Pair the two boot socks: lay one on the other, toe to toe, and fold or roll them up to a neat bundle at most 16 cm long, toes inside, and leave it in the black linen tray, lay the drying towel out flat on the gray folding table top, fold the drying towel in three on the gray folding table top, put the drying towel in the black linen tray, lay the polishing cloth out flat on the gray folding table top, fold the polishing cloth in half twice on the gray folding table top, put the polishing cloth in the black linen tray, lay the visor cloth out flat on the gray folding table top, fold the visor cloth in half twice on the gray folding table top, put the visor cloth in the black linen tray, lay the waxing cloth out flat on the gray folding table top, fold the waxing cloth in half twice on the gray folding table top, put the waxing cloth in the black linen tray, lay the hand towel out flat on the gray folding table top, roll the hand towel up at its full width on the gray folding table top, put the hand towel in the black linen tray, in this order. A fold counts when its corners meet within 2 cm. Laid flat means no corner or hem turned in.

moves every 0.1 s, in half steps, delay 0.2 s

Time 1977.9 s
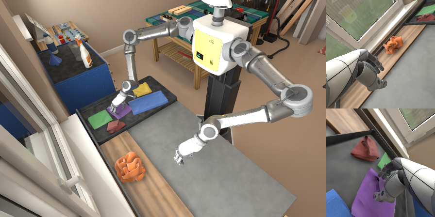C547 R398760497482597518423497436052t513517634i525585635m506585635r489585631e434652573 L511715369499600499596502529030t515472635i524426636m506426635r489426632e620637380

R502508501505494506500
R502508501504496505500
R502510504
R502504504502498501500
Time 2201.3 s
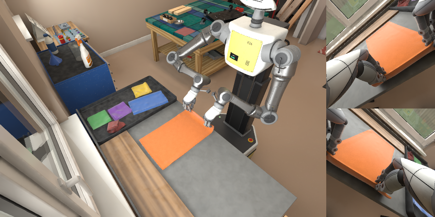C547 R531755486504600507420507441000t517539636i526554636m507554636r489552632e509704579 L557752450505600503580494560000t517460636i525445636m506444636r489449632e654743454

R483498486518500474500t502519494 L483500486518500474500t503479493
R485500487520500472500t502519494 L483502486518500474500t503479493e441476466
R484504489520500475500t502519494 L485506487518500474500t503479493e447472461
R484508489520500475500t502519494 L486508485518500474500t503479493
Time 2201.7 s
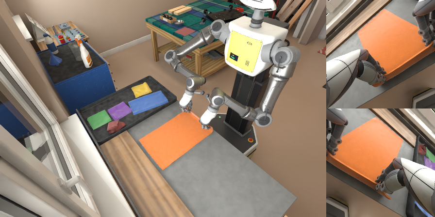C547 R529755483524595520424531443000t516539636i526554636m507553636r489552632e505699574 L553753448524596517576471557000t517460636i525446636m506444636r489449632e641739447

R485512490518500474500t502519494 L486512488518500474500t503479493e452474474
R487510491517500475500t502519494 L487514491517500475500t503479493e459468457
R489510492514500480500t502519494 L490510490514500480500t503479493e469468454
R490506493509500487500t502519494 L494506491511500488500t503479493e479476468
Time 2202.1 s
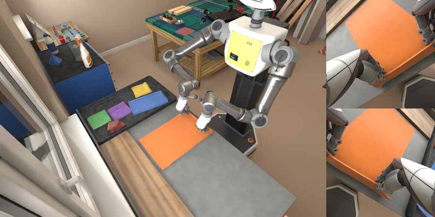C547 R526757482541585534432553449000t516539636i526554636m507553636r489552632e503695567 L550755446542586530568449552000t517460636i525446636m506444636r489449632e630734441

R497502498505500493500t502519494 L500502497506500495500t503479493
Rt502519494 Lt503479493
Rt502519494 Lt503479493
Rt502519494 Lt503479493
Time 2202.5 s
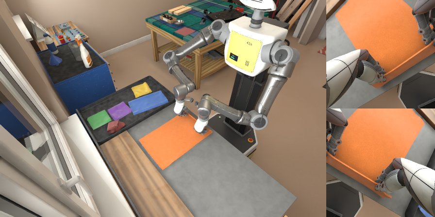C547 R525758480548578539437562453000t516539636i526554636m507553636r489552632e503694563 L549756444549579535564439548000t517460636i525446636m506444636r489449632e626729434

Rt502519494 Lt503479493
R498500499t502519494 L498500499t503479493e497494490
R497502498499500502500t502519494 L495502497498500503500t503479493
R495504497498500503500t502519494 L493502493t503479493e498488479
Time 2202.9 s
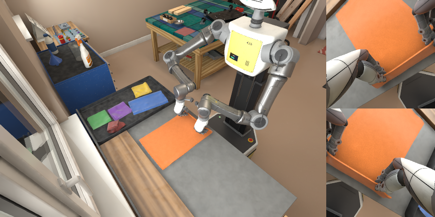C547 R525758481548579539437562453000t516539636i526554636m507553636r489552632e503694563 L549756444549580535564440548000t517460636i525446636m506444636r489449632e626729434

R493506495497500505500t502519494 L495504494498500503500t503479493e500486476
R493504495t502519494 L496502495498500503500t503479493
Rt502519494 Lt503479493
Rt502519494 Lt503479493
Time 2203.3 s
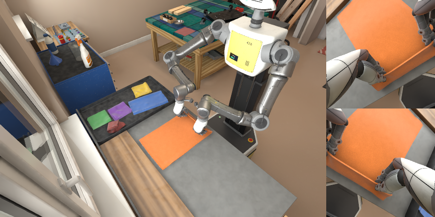C547 R523759479546580538436560452000t516539636i526554636m507553636r489552632e503694563 L547757443547581534565442549000t517460636i525445636m506444636r489449632e626727430

Rt502519494 Lt503479493
Rt502519494 Lt503479493
R499498502499500502500t502516495i498494498m500496498r500502500 L498498499499500502500t502482494i498508497m500503498r500498500e499494492
R497496498497500505500t500504497i500506500m500507499r500511501 L495498497497500505500t500495497i500494501m500494499r500488501e500488483
R493494495492500511500t498491499i500517501m500515500r500517500 L492494494492500511500t498509498i500484500m500487499r500483501e506486475
R491494491487500518500t498486499i500521500m499518500r500520501 L491492491487500518500t498514498i499483499m500482500r500480501e514488473
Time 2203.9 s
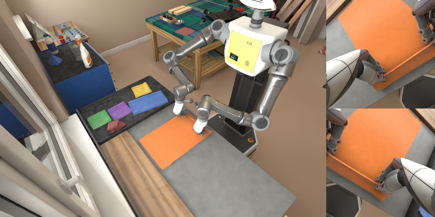C547 R522759479546581537435559452000t516539636i526554636m507553636r489552632e503694563 L547757443547582533566443549000t517460636i526445636m506444636r489448632e626727429

R491494491484500523500t498485500i499519500m499515500r500512499 L491494491484500523500t497516499i499481498m500485500r500488499
R490496493480500528500i499509499m500510500r500509499 L491496491480500528500t499509500i500489499r500491499
R491500496477500530500i500502500 L492500494478500531500i500495500m500497500
R493504495477500530500i500499500 L495504497478500531500
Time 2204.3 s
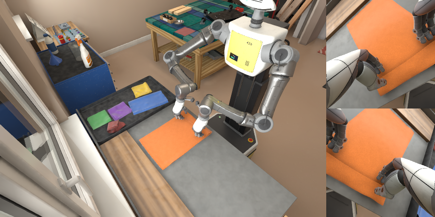C547 R520759477536588530429547447028t515528635i525574636m506571636r489572632e503695565 L544757441537589526571455554028t515472634i525429635m507427635r489428632e630725425

R497508498479500529500i500499500e511520522 L497508498479500529500
R500508497482500526500 L500508500482500526500
R501504498486500520500t500501500 L502504501486500520500
L502502501
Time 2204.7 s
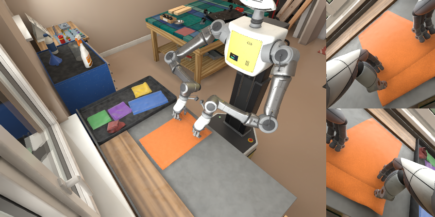C547 R517760475516598515422522442035t514525634i525576636m507576636r489577631e505699570 L542757439516598511579481559035t514475634i525424635m507424635r489423632e638727425

R503500502
hold
hold
R506492502497500505500t501503500i500497500m500496500r500497500 L505492506497498505500t501496500i500503500m500503500r500503500
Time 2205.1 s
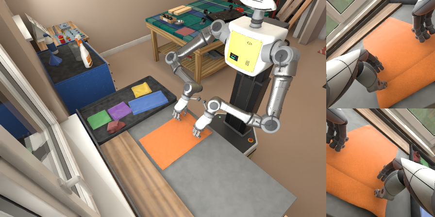C547 R517761475507599509420511441034t514525634i525576636m507576636r489577631e507701572 L542758439508600504580491560035t514475634i525424635m507424635r489423632e641729426

R511484505493500507500t501508499i500495499m500497499 L512484511494498508500t500494499i500502500m500501500
R519480511489500512500t500501500i500498500m500498500r500499500 L520482517491500513500t501484497i499507499m500504499
R524482514489500516500t500504499i500497499m500498499r500499500 L523482519489502516500t500499500i500501500m500502500e529506501
R529490518489500516500t500498500i500501500m500499500 L528488522489500516500t500495499i500503499m500503499
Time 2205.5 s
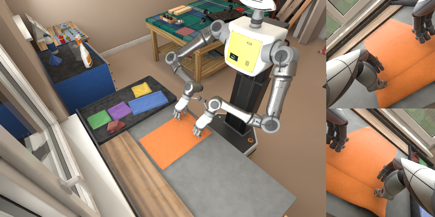C547 R517760475505600506420508441029t515528634i525573635m507574636r489575631e507702573 L543757440505600503580495560030t515472634i525426635m507425635r489426632e643729427

R531494522489500516500 L533492523490500515500t499507502i501498501m500500501
R536498525490500515500e516518519 L533496526490500515500
R538500526490500515500 L533498526487500515500t499505501
R534504524489500516500 L534504524487500515500
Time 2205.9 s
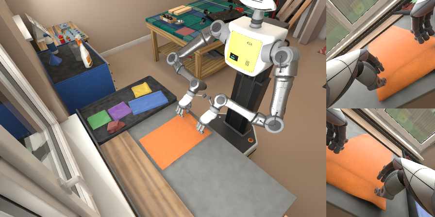C547 R522757478493600497420493441027t515529634i525572635m507572635r489574631e510706578 L548754444493600494580509560022t516466633i525429635m506428635r489426631e650732428

R531510522489500516500 L531512522489500516500
R526520518490500515500 L526520518490500515500e540506509
R520528514492500511500 L520526514492500511500
R511526505494500508500e511512505 L510528507495500507500
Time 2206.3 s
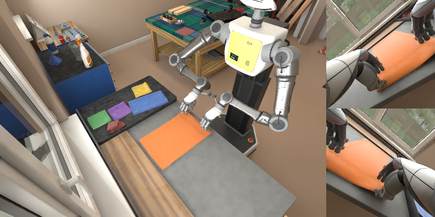C547 R528758483482598489421479442028t515529634i525573635m507572635r489574631e514711582 L554755449482597485578523559028t515471634i525427636m507427636r489426631e660734432

R504520501 L503522502498500503500
R502512501500500503500 L502512501499500502500
hold
R502502501500500500500t500499501 L500502500
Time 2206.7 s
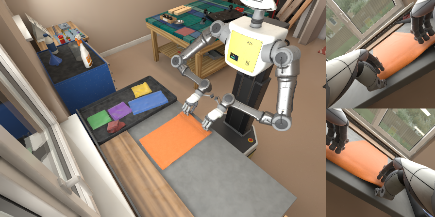C547 R530763484476596485423472443028t515529634i525573635m507572635r489574631e517714584 L556760451477595481576530557028t515471634i525427636m507427636r489426631e665735434

hold
R497500500501500498500
R493500495506500492500t500497501 L498500499506500492500
R490500493510500485500 L497500498510500485500t500502501
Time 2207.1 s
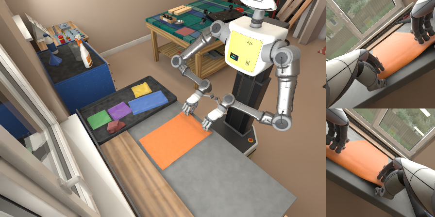C547 R531763484476596485423471443026t515530634i525573635m507572635r489574631e518714584 L557760451476595481576531557027t515471634i525427636m507427636r489426631e665735434

R490502493509500487500 L495500497510500485500
R493502495506500492500 L498500499507500490500
R500502500503500495500 L500500500t500501500
hold
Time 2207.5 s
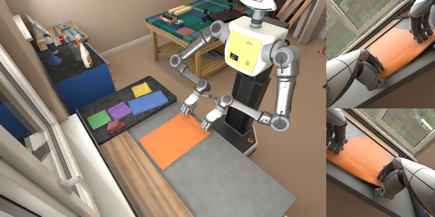C547 R529763483484598491421482441029t515527635i525573635m507572635r489574631e516712583 L556760450485598487578520559028t515471635i525427636m507427636r489426631e662735433

hold
Lt500501500
Rt501503499i500499500m500499500r500499500 Lt500498500i500503500m500503500r500502500
Rt501506499i500496500m500495500r500496500 Lt501495500i500506500m500506500r500505500
Rt501506500r500496500 Li500506500r500505500
Ri500496500m500495500r500496500 Lt501495500i500506500m500506500r500506500
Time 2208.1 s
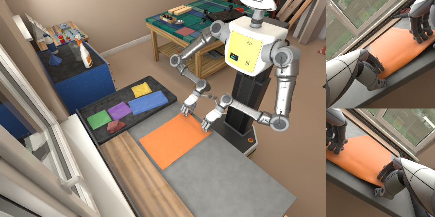C547 R529764483486599492421484441027t515529634i525573635m507572635r489573631e515712582 L556761450485598487578519559026t515471634i525428636m506428636r489427632e661735433

Rt500503500i500496500m500495500r500496500 Lt501496500i500507500m500506500r500506500
R502500501t501504500i500496500m500495500r500496500 Lt501496500i500507499m500506499r500506500
R502502501t501505500i500496500m500495500r500496500 Lt501496500i500507499m500507499r500506500
Ri500495500m500495500r500495500 L502502501t501495500i500507499m500506499r500506500
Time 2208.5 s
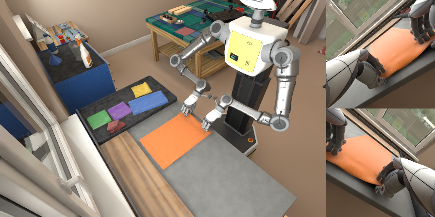C547 R529764483485599492421483441016t516535634i525568635m507566635r489568631e515712582 L556761450485598487578519559013t516465634i525436636m507435636r489435632e661735433

Rt501504500i500495500m500494500r500495500 Lt501495500m500505500r500506500
Rt501504500i500495500m500494500r500495500 Lt501495500i499505500m500506500r500506500
Rt501505500i500494500m500493499r500495500 Lt501494500i499506500m500506500r500506500
R502502501499500502500t501505500i500494500m500498499r500495500 Lt501493499i499506499m500507499r500506499
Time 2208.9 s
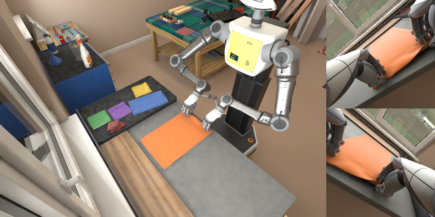C547 R529764483485599491421483441007t517539635i525563636m507562636r489562631e515712582 L556761450485598487578519559004t517461635i526442636m507440636r489442632e661734433

R502502501498500503500t501506500i500493500r500495500 L502504501499500502500t501491499i500506498m500502498
R502502501498500503500t501508499i499492499r500495500 L502504501498500503500t501493498i500502499m499504498
R502502501498500503500t501505498m499498499r500495500 L503502500497500505500t501490497i499503499m499505498
R502504501498500506500t501511497i498492498m499495499 L503502500495500507500t502486495i498505498m499507497
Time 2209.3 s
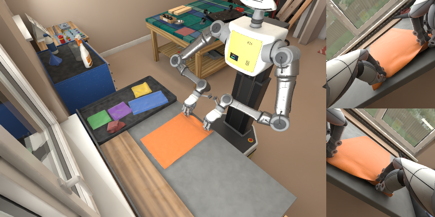C547 R529764483484598490421481442003t517540636i526559637m507560636r489556631e516712583 L556761450484598487578520559000t517459636i525448635m507442636r489448631e661735433

R502502501497500508500t502515495i498491496m499494498 L502502501495500507500t501488496
R503502502494500508500t502517495i498491496 L502502501494500508500t501489496m500505498
R503502502494500508500t502517495 L502502501494500508500t501490497
R502502501494500508500t502517495 L502502501494500508500t501490496
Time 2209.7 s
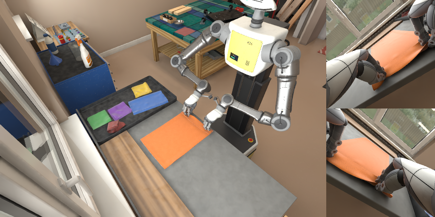C547 R529764483479597488422476442001t517540636i525556636m506557635r489552631e517713583 L556761450480597484577526558000t518455634i525447635m506446635r489449631e663735434

R502504501494500508500t502517495 L502502501496500509500t501490497
R500502500495500507500t502517495 L500502500495500507500t501490497
R500502500497500505500t502517495 L500502500497500505500t501490497
Rt502517495 L500502500498500503500t501490497
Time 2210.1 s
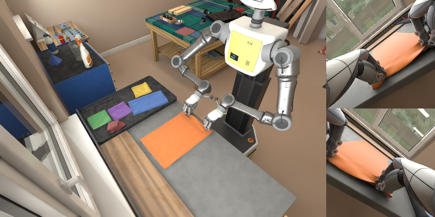C547 R529763483474595484423470443000t517540636i525556636m506557635r489552631e518715584 L556761451475595480576532557000t518454634i525447635m507447635r489449631e666735434

R500502503498500503500t502517495m500497499 L500502500498500503500t501490496
Rt502517495 L500502500498500503500t501490496
Rt502517495 Lt501490497
Rt502517495i498492497 Lt501490497
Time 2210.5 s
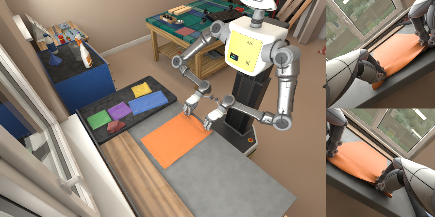C547 R529763483472594482424467444000t517540636i525556636m506557635r489552631e519715584 L556761450473594478575535556000t518454634i525446635m507447635r489449631e666735435

Rt502517495 Lt501490497
Rt502517495 Lt501490497
Rt502517495 Lt501490497
Rt502517495m500496499 Lt501490496
R504502505t502517495 L506502502502500497500t501490496i498507498m500503499
R509500509t502517494 L509502504505500493500t501490496
R515498513t502517495i498491497 L513500509508500489500t501491497
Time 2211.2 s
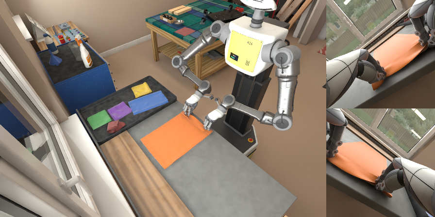C547 R529763483472594482424467444000t517540636i525556636m506557636r489552631e519715584 L556761450472593478575535556000t518454634i525446635m507447635r489449631e667735435

R520498517t502517495 L516500511510500485500t501491497
R523498516499500502500t502517495 L519500515510500485500t501491497
R523498516t502517495m500496498 L519500515508500489500t501491497
R523498516498500503500t502517495e505504506 L520500514507500490500t501491497i498508497
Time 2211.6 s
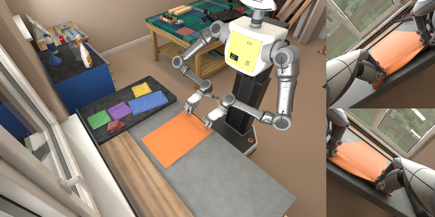C547 R532763486472594482424466444000t517541636i525557636m506557636r489552631e520717586 L559761452480597484577526558000t518453634i525445636m507447635r489449631e666735435

R521498515t502517495 L518500513507498490500t501491497
R518498513498500503500t502517495 L516500509t501491497
R513498509t502517495 L513500506503500495500t501490496
Rt502517495 Lt501490496
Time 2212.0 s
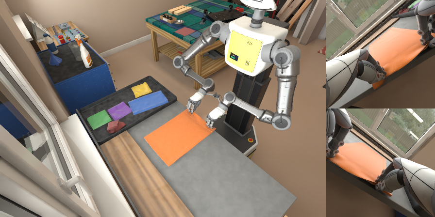C547 R536763489470593480425464444000t517541636i525557636m506557636r489552631e522718588 L562760455487598489579517559000t518453634i525446636m507448635r489449631e666736436

Rt502517495 Lt501490497
R502500501t502517495 Lt501491497
Rt502517495 Lt501491497
Rt502517495 Lt501490496
Rt502517495 L503494502497500505500t501490496
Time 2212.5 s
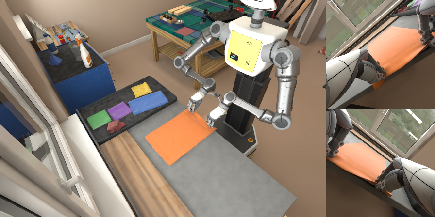C547 R537763489470593480425464445000t517541636i525557637m506557636r489552631e523719589 L563761456488599490579515559000t518453634i525446636m507448635r489449631e666736437

Rt502517495 L505490503493500510500t501490497e510498497
Rt502517495m500495498 L508486503492500511500t501490497
Rt502517495 L508486503492500511500t501490497
Rt502517494 Lt501490496i498508497
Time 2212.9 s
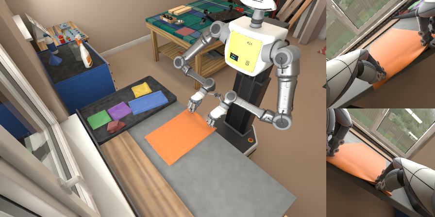C547 R537763490470593480425464445000t517541636i526557637m506557636r489552631e523719589 L564759456484598487578521559000t518453634i525446636m507449635r489449631e668736437

Rt502517494i498489496 Lt501490496
Rt502517494 Lt501490496
Rt502517495 L502498501t500501500i500500499m500496500r500496500
Rt502517495
Rt502517495 L502498501499500502500
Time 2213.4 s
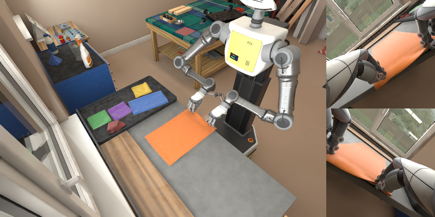C547 R537763490470593480425464445000t517541636i526557637m507557636r489552631e523719589 L564758456480597484577525558000t518453634i525446636m507449635r489449631e669736437

Rt502517495 L505500503495500507500t499506501i500495501m500492502r500492501
Rt502517495 L510500507492500511500t497517501i500485502m500482502r500484501
Rt502517495 L516502511487500518500t496524500i500477501m500478501r500480501
Rt502517494 L518504513484500523500t497520499i499482500m500485499r500479500e536498508
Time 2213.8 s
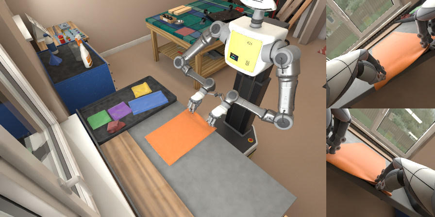C547 R537763490470593480425464445000t517541636i527557637m507557636r489552631e523719589 L564758456479596483577528558000t518455635i526443636m507444635r489444631e670736437

Rt502517494 L518508513483500525500i499487499m500489499
Rt502517494 L515510510483500525500
Rt502517495 L511512508482500526500i500497499
Rt502517495 L510514507482500526500e517496500
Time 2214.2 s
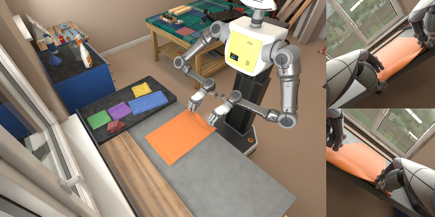C547 R537763490470593480425464445000t517541636i527557636m507557636r489552631e523719589 L567758458465590472571545554041t514479634i525421636m507422635r489419632e677736440

Rt502517495 L508520506483500525500
Rt502517495 L505524503483500525500
Rt502517495 L503524502483500525500
Rt502517495 L500520500484502523500
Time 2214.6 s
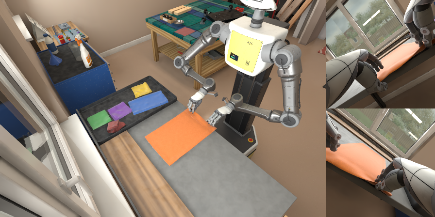C547 R537763490470593480425464445000t517541636i527557636m507557636r489552631e523719589 L569761460450577461561564547045t514480634i525418635m507419635r489417632e682735441

Rt502517494 L495516497487502518500
Rt502517494 L492510494492500511500
Rt502517494 L494504498495500507500
Rt502517495
